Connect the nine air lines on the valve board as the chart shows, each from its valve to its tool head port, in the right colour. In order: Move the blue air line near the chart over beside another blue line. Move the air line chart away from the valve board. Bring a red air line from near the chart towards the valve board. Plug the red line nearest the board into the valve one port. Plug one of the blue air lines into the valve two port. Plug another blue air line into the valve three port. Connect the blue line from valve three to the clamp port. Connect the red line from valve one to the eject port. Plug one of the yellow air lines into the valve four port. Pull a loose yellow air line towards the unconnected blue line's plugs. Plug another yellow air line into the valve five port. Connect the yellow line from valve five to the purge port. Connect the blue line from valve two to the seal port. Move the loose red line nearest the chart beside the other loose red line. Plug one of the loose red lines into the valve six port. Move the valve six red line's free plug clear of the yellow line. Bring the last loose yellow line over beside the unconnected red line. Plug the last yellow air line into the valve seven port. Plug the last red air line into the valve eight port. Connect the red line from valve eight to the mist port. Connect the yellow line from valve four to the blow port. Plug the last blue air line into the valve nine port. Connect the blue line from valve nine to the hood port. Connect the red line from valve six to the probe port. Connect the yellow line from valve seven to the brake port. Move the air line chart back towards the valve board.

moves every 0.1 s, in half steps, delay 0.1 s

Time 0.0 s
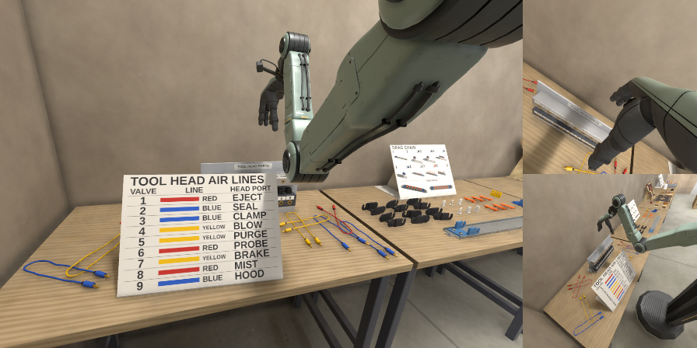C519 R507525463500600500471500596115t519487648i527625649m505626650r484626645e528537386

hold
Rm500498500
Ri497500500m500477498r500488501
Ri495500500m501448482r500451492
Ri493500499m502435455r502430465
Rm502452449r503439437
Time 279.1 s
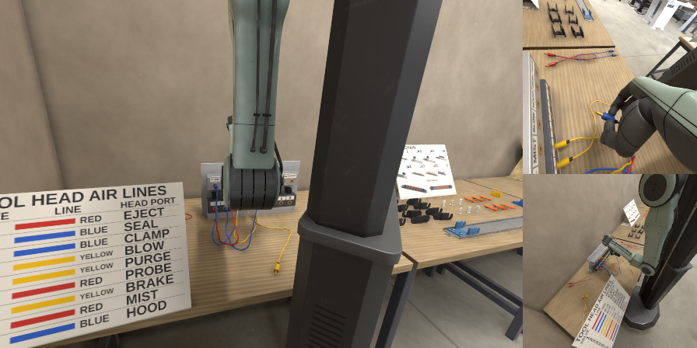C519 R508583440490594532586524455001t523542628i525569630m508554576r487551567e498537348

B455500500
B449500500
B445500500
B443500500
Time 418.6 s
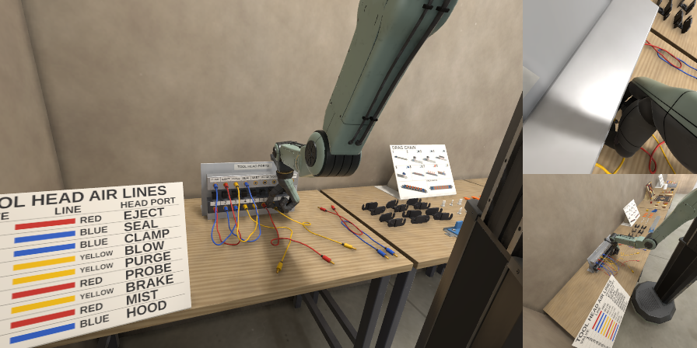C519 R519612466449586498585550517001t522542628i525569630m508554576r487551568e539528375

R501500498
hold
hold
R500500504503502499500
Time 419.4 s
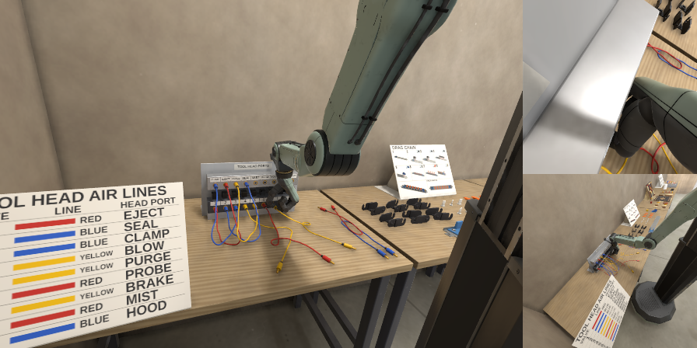C519 R518612467450586499585550517001t522542628i525569630m508554576r487551568e539528375

R499500506
R498500504
hold
hold
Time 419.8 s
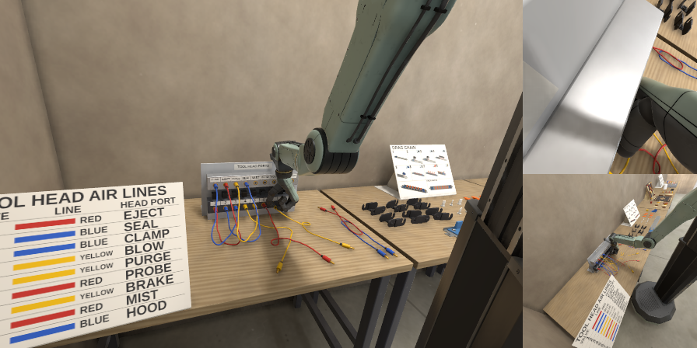C519 R518612468449586499585550517000t522542628i525569630m508554576r487551568e538528377

R498498504t502505499
R497498505502498501500t503510496i502490495m500500501r500500501
R497498507502496501500t504516492i503484491
R496500509t504519490i504482489
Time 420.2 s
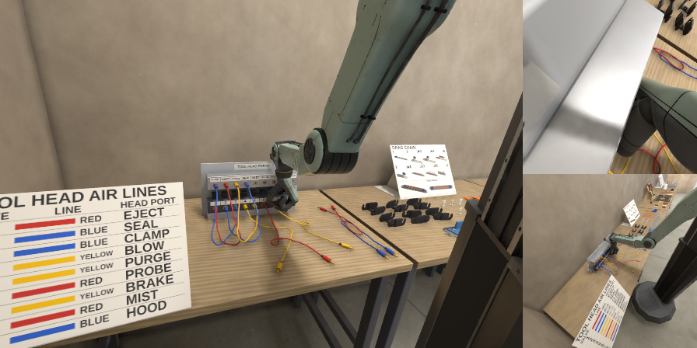C519 R518612468449586499585550518000t522543628i525569630m508554576r487551568e538528377

R495498511502498501500i503481489
R493498510m500500499r500500499
R496498509502498501500
R495496511
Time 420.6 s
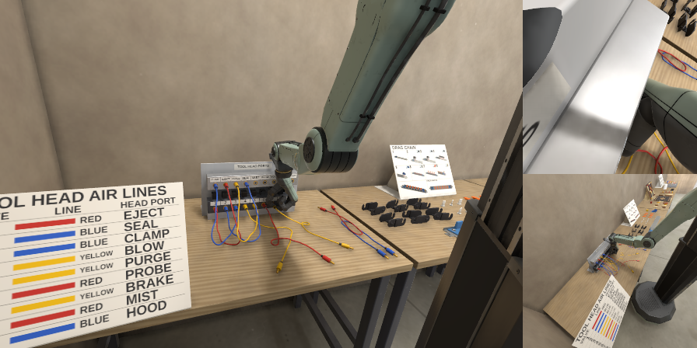C519 R517612469449586499584550520000t522544627i525569630m508554576r487551568e538527378

R494496513
R491498514
R490498515
R491496518
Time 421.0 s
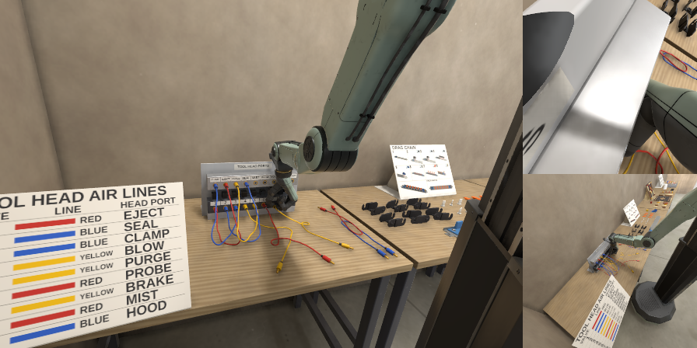C519 R517612470449586499584550520000t522544627i524569630m508554576r487551568e538527378

R491496520
R491496518
R491496514
hold
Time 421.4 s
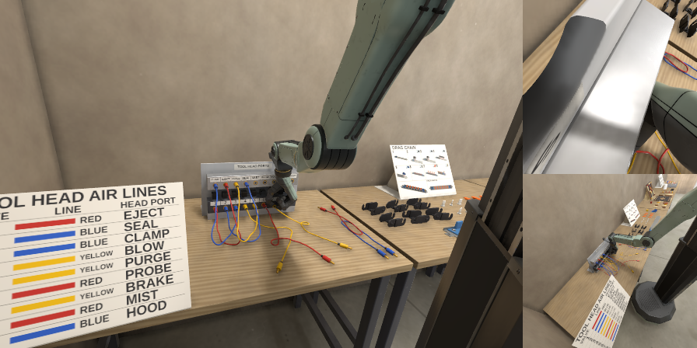C519 R517612471449586499584550520000t522544627i524569630m508554576r487551568e538526380

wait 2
R497498507t502509496i502490495
R500500500t501500500i500499500
R501500498t500499500i500501500
hold
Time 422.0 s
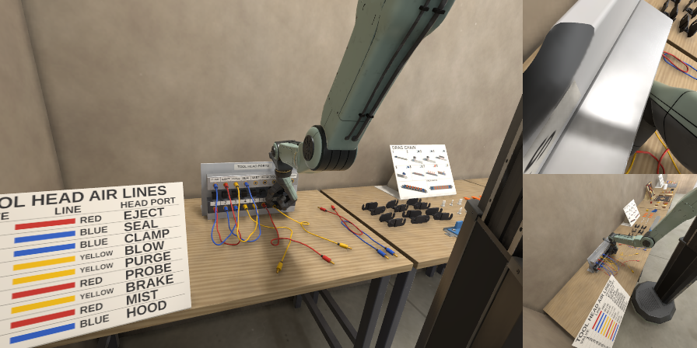C519 R517612471449586500584550520000t522544628i524570631m508554576r487551568e538527379

Rt500500499i500500499
Rt500499499i500500499
Rt500495500i500504499m500500501r500500501
R501498498t500493501i499506500m500499506r500498505
R509488495i499506500m500498509r500499506
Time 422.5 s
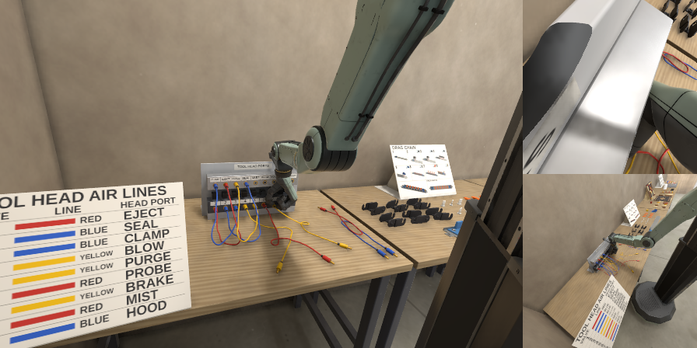C519 R517612471449586499584550521003t522541627i524572630m508554576r487551568e538527379

R518476491t500498501i499502501m500498509r500499506
R523468489m500500507r500499506
R528464487503500499500i500499500m500501505r500499506
R543456489510504503500r500499504
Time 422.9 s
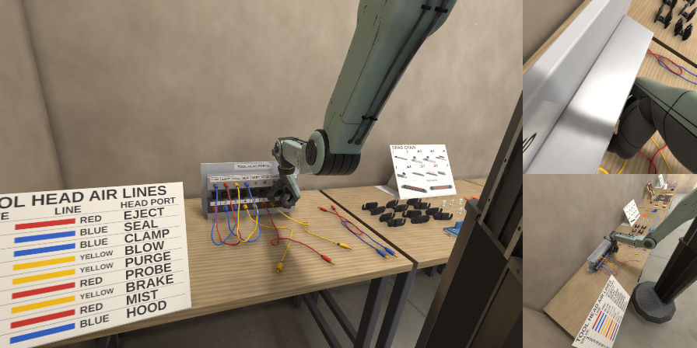C519 R521607469449586499584550521009t522536628i523577631m508552586r487550575e540528375

R557448492519508507500r500499502
R567444490523508507500
R569446491523508507500r500500501
R554458495520506505500
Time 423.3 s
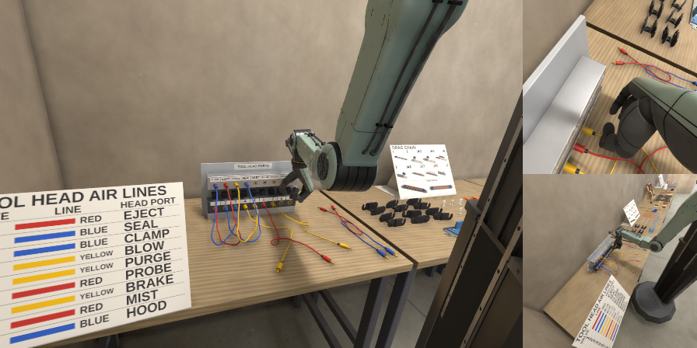C519 R532596467446584512583550523009t522536628i523577630m508553589r487548579e545533363

R535472497513504502500
R518486500506502501500
hold
hold
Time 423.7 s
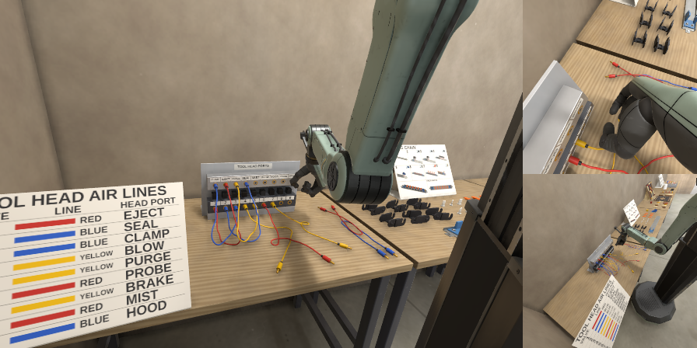C519 R541589467445580523583550526009t522536628i523577630m508553589r487549580e547535356

hold
R517510510501496494500
R538520523501490485500
R561532536503482475500
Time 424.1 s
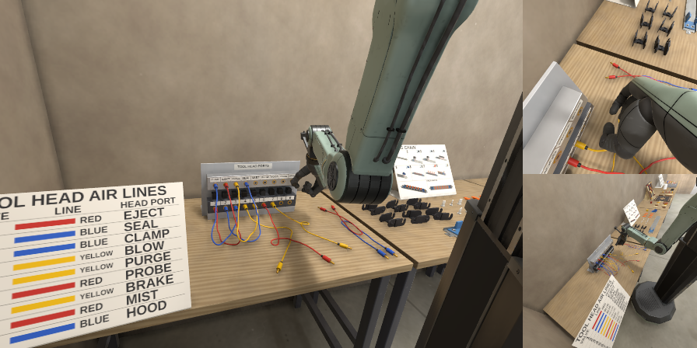C519 R543590468446581522584548527009t522536628i523577630m508553589r487549580e547535357

R581542548505474467500
R593548551505472462500
R597550553504470460500
R592554548505468458500
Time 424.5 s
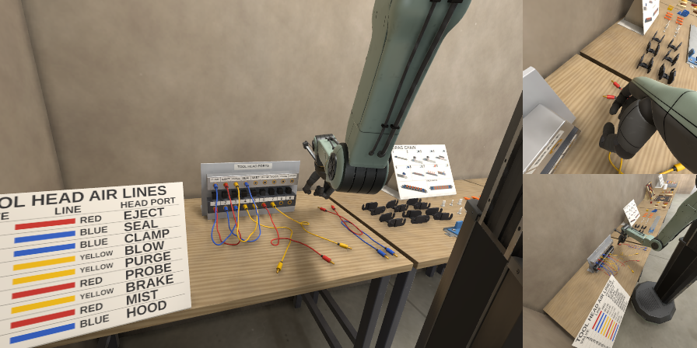C519 R560599477462591516586528543009t522536628i523577630m508553589r487549580e550533365

R579554542506470461500
R553546528504476469500
R526534515504482478500
R509518504503490488500
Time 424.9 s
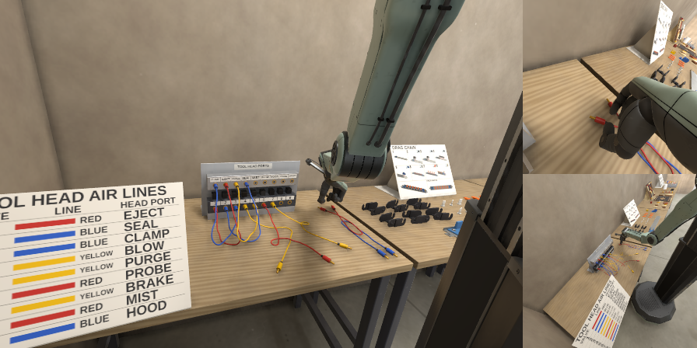C519 R578611486485598511578505563009t522536628i523577630m508553589r487549580e553528376

R503506499
R501500498501500498500
hold
R500502500
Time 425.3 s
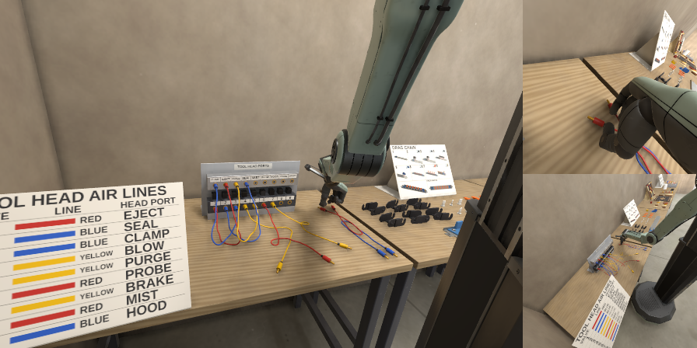C519 R579614487489599512575500566009t522536628i523577630m508553589r487549580e554528377

R498510504
R497518507
R494522508
R494524508
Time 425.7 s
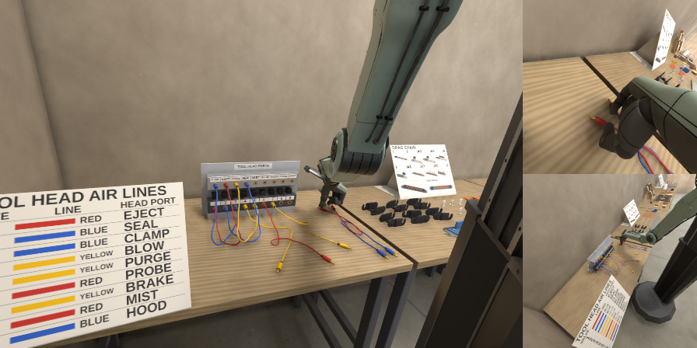C519 R579616487490599512575500566009t522536628i523577630m508553589r487549580e554527379

R497524505
R499520502
R499518497
R498514499
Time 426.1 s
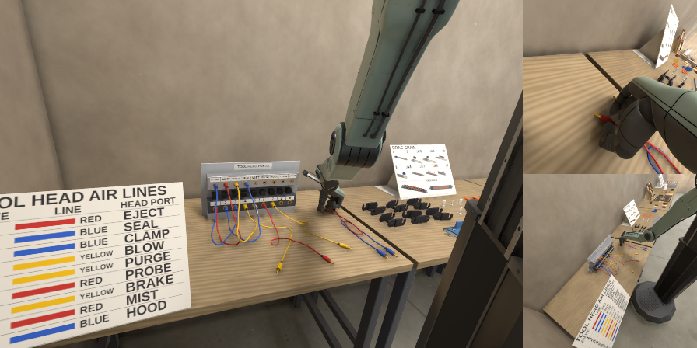C519 R578621489490599511575500566009t522536628i523577630m508553589r487549580e554524383

R500508500
hold
hold
hold
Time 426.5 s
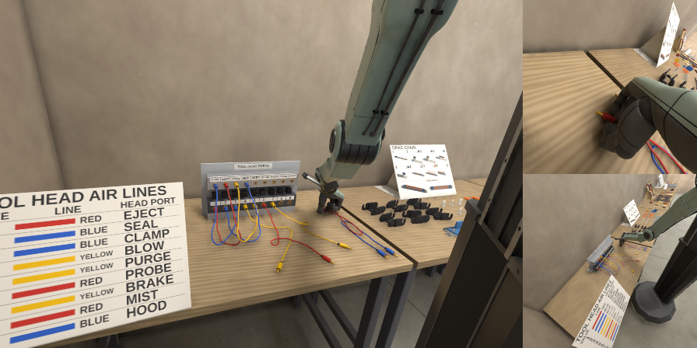C519 R578623489490599512575500566009t522536628i523577630m508553589r487549580e554523385

hold
Rt500503500i500497500
Rt500504500i500495500
hold
Ri500495500
Rt500501500i500495500
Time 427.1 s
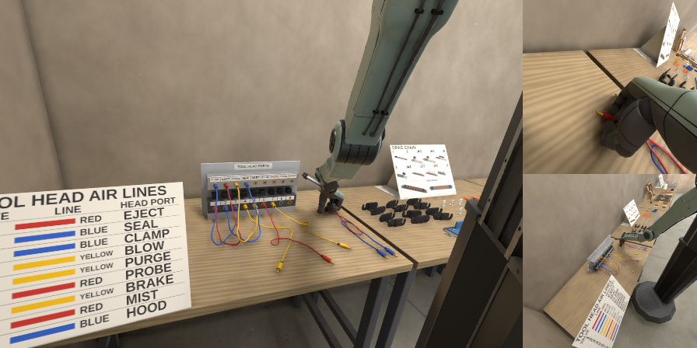C519 R578623489490599512575500566004t522540628i524572630m508553589r487549580e554523385

Rt500501500
Rt500499500i500500499
Rt501501499i501498499m500500499r500500498
Rt501504498i501496498m500500496r500500496
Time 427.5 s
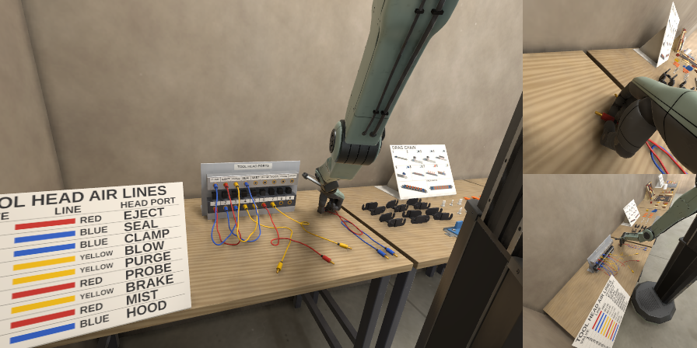C519 R578623489490599512575500566003t522540628i524570631m508553589r487549580e554523385

Ri501495498
R500498500t501506498i501494498m500500496r500500496
R500492500m500500496r500500497
R500484500m500500496r500500497
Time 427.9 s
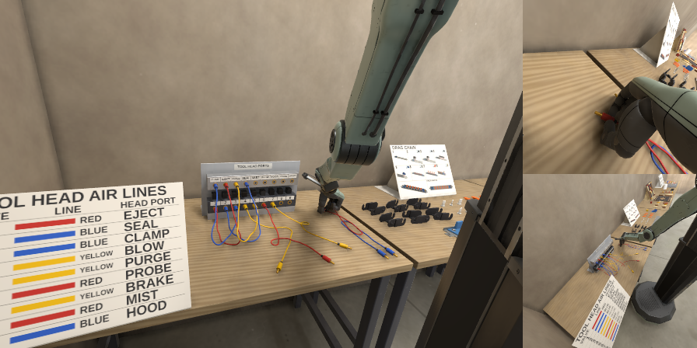C519 R578623488490599512575500566001t522541628i525568630m508553585r487549575e554524385

R500476500t500506498m500500496r500500497
R500472500m500500496r500501497
R500468500
R500470500t501506498m500500497r500501497
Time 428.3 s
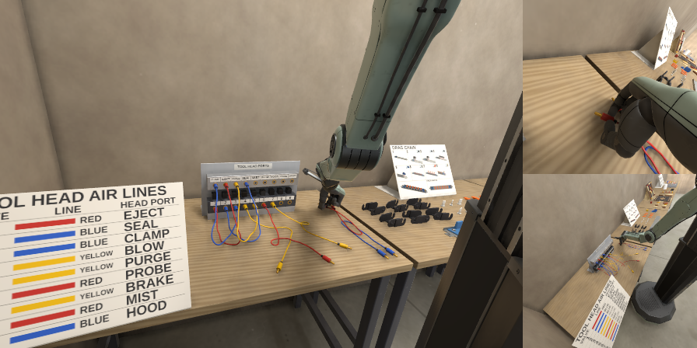C519 R578618488490599512575500566000t522541628i525568631m508553579r487549571e554526381

R499474502
R500484500m500501497r500501497
hold
hold
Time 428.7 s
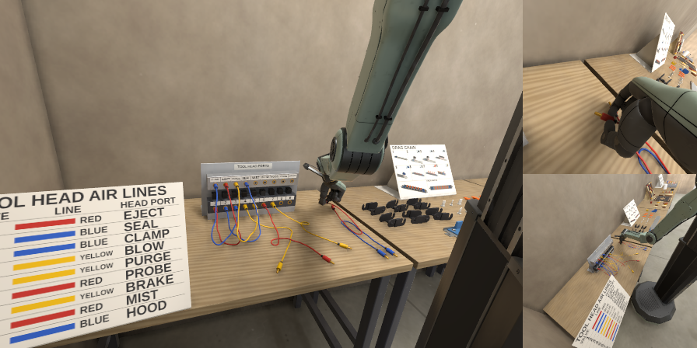C519 R578613489490599512575500566001t522541628i525568631m508554576r487550568e553527378

hold
hold
R500464496
R500428491497502501500
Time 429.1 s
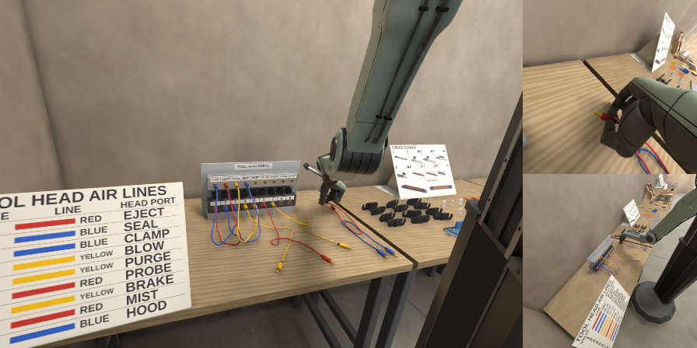C519 R578612488490599511575500566001t522541628i525568631m508554575r487551568e553527378

R501408489
R500398491498502499500
R499388493498502499500
R500382496497502501500
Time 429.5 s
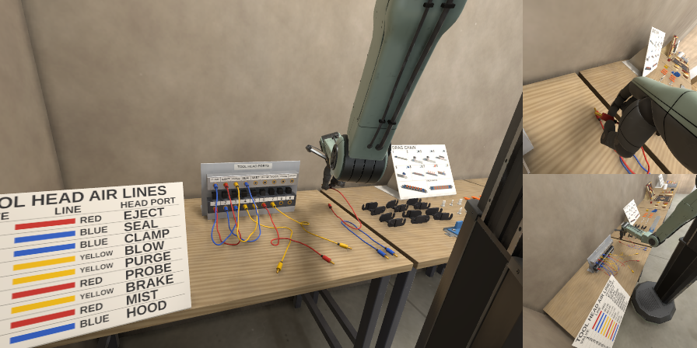C519 R578591486490599511576500565001t522541628i525568631m508554575r487551568e552530372

R501380503
R498378513
R499378526
R499378535
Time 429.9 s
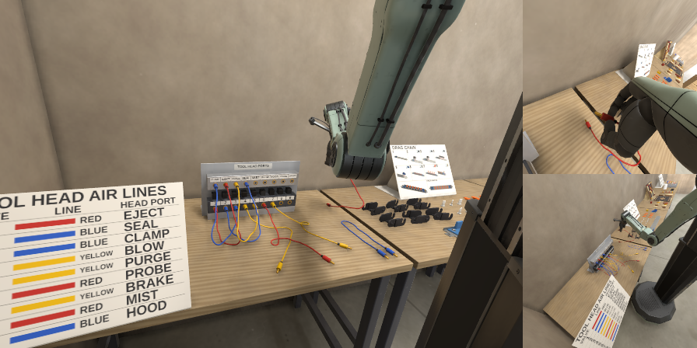C519 R578564488490599511577501564001t522541628i525568631m508554575r487551568e553529374

R499380544500498500500
R498382550
R498380546503500499500
R496382536503500499500
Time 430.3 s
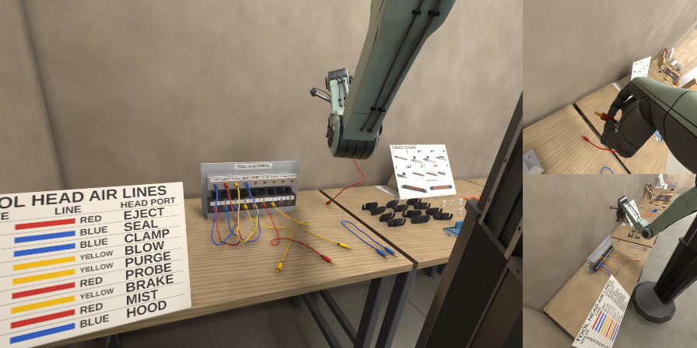C519 R578538498490599512576500565001t522541628i525568631m508554575r487551568e554521389

R493386519503500499500
R491392505502500496500
R489410486503502495500
R484428473503502495500
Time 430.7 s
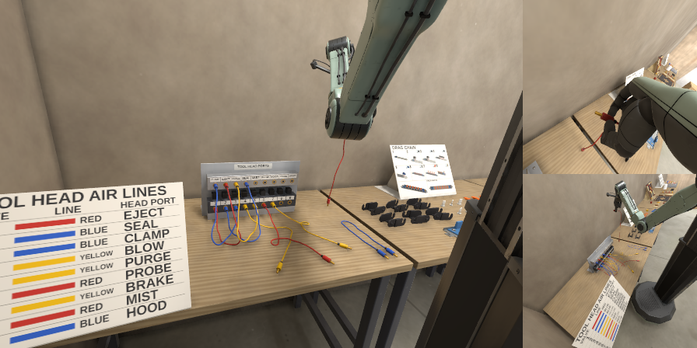C519 R576513501492599514577497564001t522541628i525568631m508554575r487551568e554512401

R477452460503502493500
R473470449503502493500
R470488437503502490500
R467500429503504488500
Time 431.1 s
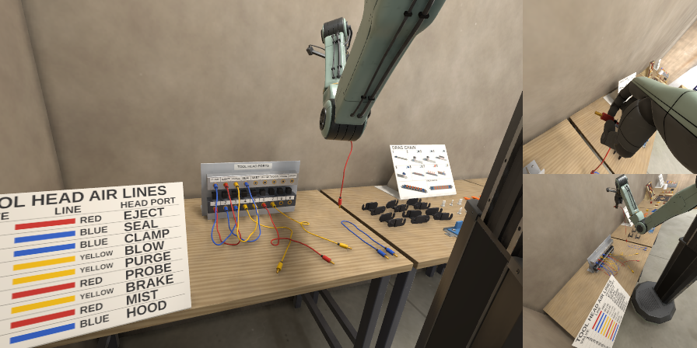C519 R572504491497598518577491563001t522541628i525568631m508554575r487551568e551512401

R463508420503504488500
R457510413502504486500
R454512405503506484500
R451514399504506482500
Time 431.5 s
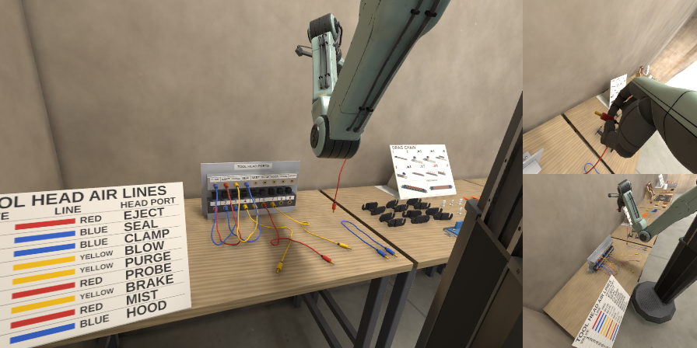C519 R563505473508597522578480560001t522541628i525568631m508554575r487551568e544522388

R451514394505506480500t502506497r500501500
R449512394505506480500
R452510397505506480500
R454512401506506478500
